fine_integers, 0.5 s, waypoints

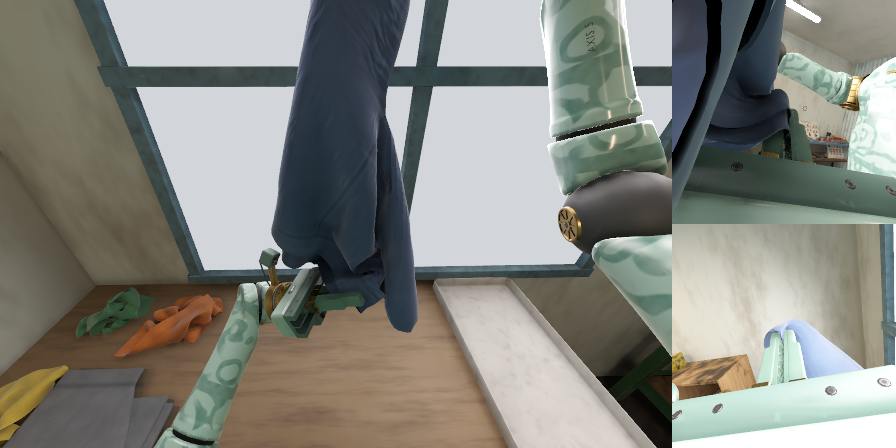R 469 -38 1622, -16 96 21, 99 17 0, 3. L 389 -29 1182, -29 -86 43, -95 31 0, 4. Base. Head 0 32. Camera 134 0 1466, 85 0 -53, 0 -100 0
46896,-3817,162241,-9453,-11151,-11646,274,38913,-2927,118203,7020,-9753,11082,406,0,0,0,4,5584

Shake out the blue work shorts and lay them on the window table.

46904,-3799,162239,-9431,-11144,-11623,23,38936,-2862,123206,7026,-9753,11081,603,-20,15,3,4,5588
